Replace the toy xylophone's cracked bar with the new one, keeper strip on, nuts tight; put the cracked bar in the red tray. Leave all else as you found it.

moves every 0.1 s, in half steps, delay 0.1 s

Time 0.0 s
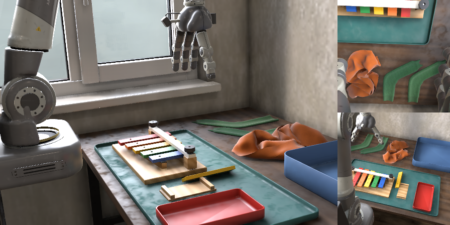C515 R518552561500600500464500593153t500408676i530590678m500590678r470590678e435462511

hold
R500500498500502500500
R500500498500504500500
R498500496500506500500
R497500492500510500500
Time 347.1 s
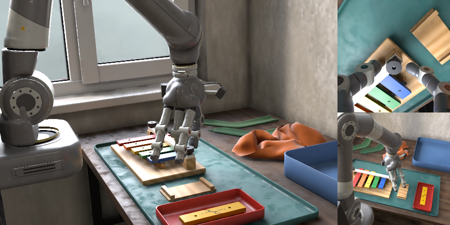C515 R507592505500600500455500411042t500467676i530618662m500531678r470622659e431460503

R500470500500494500500i500503497
R500462500500492500500t500496500m500504500r500501499
R502456502500488500500t500494500i500502499m500505500
R504456504500484500500t500496500m500503500
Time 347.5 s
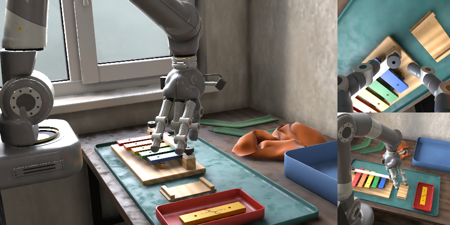C515 R507584505501600500460500408049t500463676i530624657m500535678r470624657e425459502

R506458506500476502500t500489500m500510500
R505458508500470502500t500497500m500504500
R505460510500466500500t500490500m500510500
R505460510500466500500t500497500m500503500
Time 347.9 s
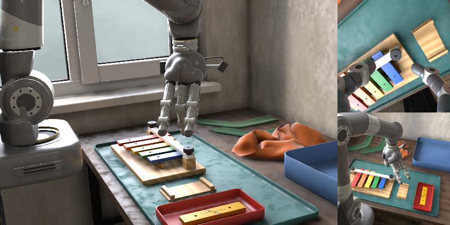C515 R508575507500600500479500402063t500456676i530625657m500542678r470624657e421459501

R507460511500466502500t500489500m500511500
R509462511500466502500t500496500m500503500
R509464513500466500500t500489500m500510500
R509464513500466500500t500496500m500503500
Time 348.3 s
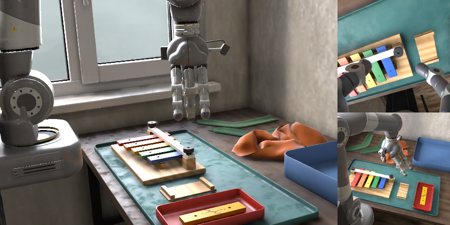C515 R509567509500600500502500400078t500449676i530625657m500550678r470624657e419459501

R509462511500466500500t500489500m500511500
R509464513500468500500t500496500m500504500
R505470510500474500500t500489500m500511500
R504478506500482502500t500483500m500516500
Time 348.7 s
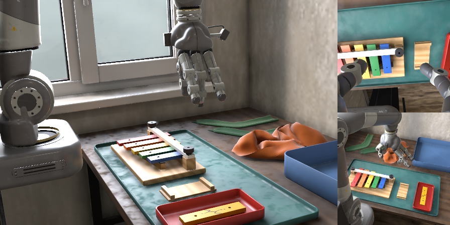C515 R511558512501600500530500405095t500440676i530625657m500558678r470624657e418458501

R502488502500490502500t500476500m500523500
Rt500473499m500525499
Rt500479499m500518499
Rt500489499
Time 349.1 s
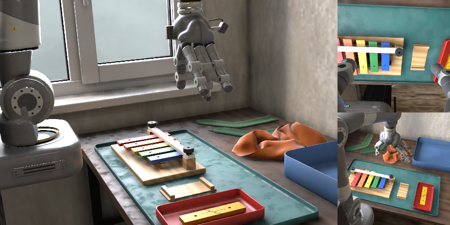C515 R512556512500600500537500407148t500414677i530625657m500585678r470624657e418459501

Rt500496499
hold
hold
Rt500499500
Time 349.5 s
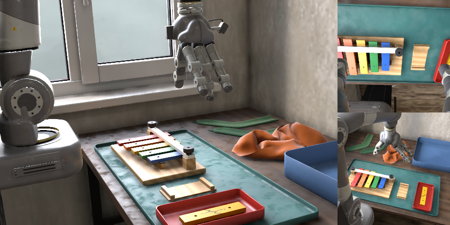C515 R512556512500600500536500407153t500408676i530625657m500591678r470624657e418459501

hold
hold
hold
hold
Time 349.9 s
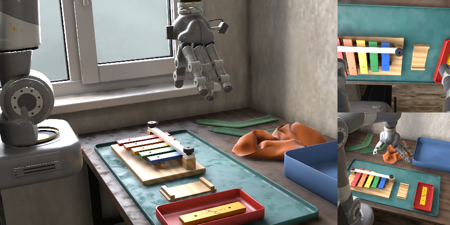C515 R512556512500600500536500407153t500407676i530625657m500591678r470624657e418459501

hold
hold
hold
hold
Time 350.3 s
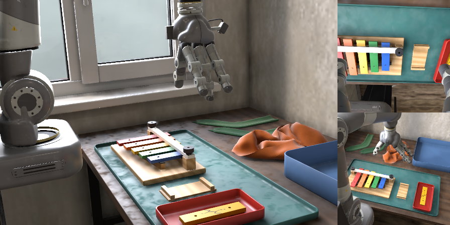C515 R512556512500600500536500407153t500407676i530625657m500591678r470624657e418459501

done
